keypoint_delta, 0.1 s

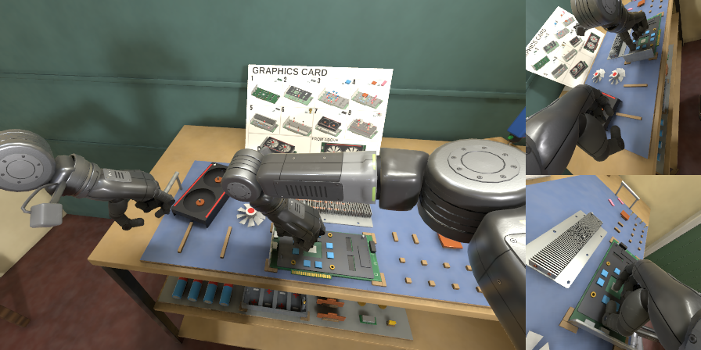R 71 476 306, 0 100 0, 99 0 -14, 10, tips 17 29 106, 18 65 107, 6 44 73, -10 41 64, -22 39 59. L -232 393 296, 0 100 0, -85 0 -53, 10, tips 17 -29 107, 18 -65 108, 7 -43 74, -10 -40 66, -22 -39 60. Base. Camera 515, -1 68 74, 100 2 0

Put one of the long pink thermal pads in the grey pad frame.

R500499500496501501505501500t500498500i500501500m500499501r500500501l500500500 L500500500496500498504500503t500500500i500500500m500500500r500500499l501500499 B500500500
